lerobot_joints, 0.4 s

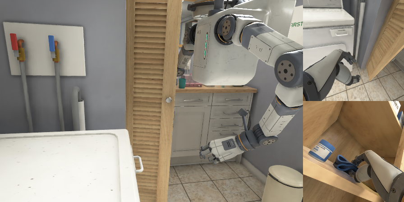R joints -4 45 3 83 50 20 -5, 541 -441 1121, 91 -14 -40, 39 -5 92, 8, tips 16 37 123, 23 60 126, 7 60 125, -10 43 56, -22 42 51. L joints -1 71 -103 103 81 50 7, 96 183 862, 0 -61 -79, -100 0 1, 45, tips 15 -17 124, 24 -77 125, 6 -77 125, -10 -40 66, -21 -39 60. Torso joints 738. Camera 471 789 1256, -19 -95 -26, -98 19 4
{"right_j1.pos": -3.5, "right_j2.pos": 44.9, "right_j3.pos": 2.7, "right_j4.pos": 82.8, "right_j5.pos": 50.2, "right_j6.pos": 20.5, "right_j7.pos": -5.3, "right_grip.pos": 8, "right_thumb_x.pos": 15.6, "right_thumb_y.pos": 36.8, "right_thumb_z.pos": 122.7, "right_index_x.pos": 23.4, "right_index_y.pos": 59.8, "right_index_z.pos": 125.7, "right_middle_x.pos": 6.8, "right_middle_y.pos": 60.1, "right_middle_z.pos": 125.3, "right_ring_x.pos": -9.9, "right_ring_y.pos": 42.6, "right_ring_z.pos": 55.9, "right_little_x.pos": -21.9, "right_little_y.pos": 41.9, "right_little_z.pos": 50.7, "left_j1.pos": -0.9, "left_j2.pos": 70.8, "left_j3.pos": -102.9, "left_j4.pos": 103.0, "left_j5.pos": 81.4, "left_j6.pos": 50.3, "left_j7.pos": 6.7, "left_grip.pos": 47, "left_thumb_x.pos": 14.9, "left_thumb_y.pos": -16.6, "left_thumb_z.pos": 124.1, "left_index_x.pos": 23.6, "left_index_y.pos": -77.1, "left_index_z.pos": 125.1, "left_middle_x.pos": 6.1, "left_middle_y.pos": -76.9, "left_middle_z.pos": 124.8, "left_ring_x.pos": -9.7, "left_ring_y.pos": -40.2, "left_ring_z.pos": 66.0, "left_little_x.pos": -21.0, "left_little_y.pos": -39.4, "left_little_z.pos": 59.5, "t1.pos": 738.4}

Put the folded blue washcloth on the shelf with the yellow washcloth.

{"right_j1.pos": -3.8, "right_j2.pos": 44.9, "right_j3.pos": 3.5, "right_j4.pos": 83.7, "right_j5.pos": 50.6, "right_j6.pos": 19.0, "right_j7.pos": -5.7, "right_grip.pos": 37, "right_thumb_x.pos": 15.4, "right_thumb_y.pos": 19.7, "right_thumb_z.pos": 124.0, "right_index_x.pos": 23.8, "right_index_y.pos": 73.6, "right_index_z.pos": 125.4, "right_middle_x.pos": 6.2, "right_middle_y.pos": 72.9, "right_middle_z.pos": 125.1, "right_ring_x.pos": -9.8, "right_ring_y.pos": 40.7, "right_ring_z.pos": 62.5, "right_little_x.pos": -20.9, "right_little_y.pos": 38.8, "right_little_z.pos": 59.1, "left_j1.pos": -0.9, "left_j2.pos": 70.8, "left_j3.pos": -102.9, "left_j4.pos": 103.0, "left_j5.pos": 81.4, "left_j6.pos": 50.3, "left_j7.pos": 6.7, "left_grip.pos": 47, "left_thumb_x.pos": 14.9, "left_thumb_y.pos": -16.0, "left_thumb_z.pos": 124.0, "left_index_x.pos": 23.5, "left_index_y.pos": -77.1, "left_index_z.pos": 124.9, "left_middle_x.pos": 6.1, "left_middle_y.pos": -77.6, "left_middle_z.pos": 124.6, "left_ring_x.pos": -9.7, "left_ring_y.pos": -40.2, "left_ring_z.pos": 65.9, "left_little_x.pos": -21.6, "left_little_y.pos": -39.4, "left_little_z.pos": 59.6, "t1.pos": 738.4}
